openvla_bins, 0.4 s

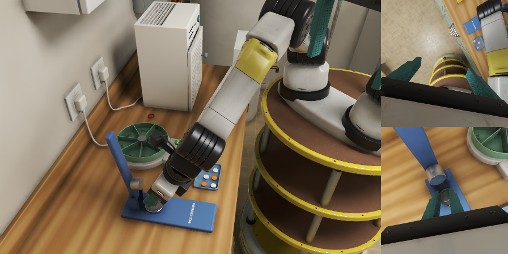R -97 177 816, -45 53 72, 43 -58 69, 21. L 245 -101 511, 1 77 64, -55 -53 64, 110. Camera 716, -1 -77 -64

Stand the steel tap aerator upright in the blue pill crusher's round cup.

128 126 131 128 130 130 39 128 128 128 128 128 128 255
